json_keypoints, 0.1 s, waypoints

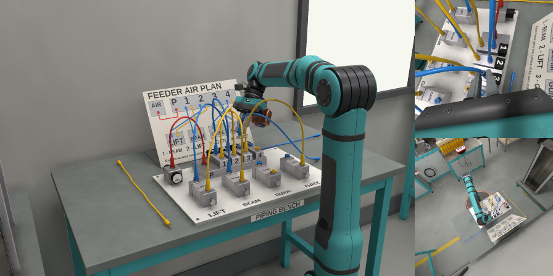R 556 87 143, -35 49 -80, 81 58 0, 12. Camera -724 596 623, 90 -27 -35, -29 -96 -3
{"arm": {"points": [597.9, 28.2, 238.2, 542.8, 77.8, 142.5, 568.5, 96.3, 142.5]}}

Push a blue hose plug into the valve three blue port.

{"arm": {"points": [597.8, 28.8, 211.0, 547.6, 81.6, 115.1, 563.9, 93.2, 115.1]}}
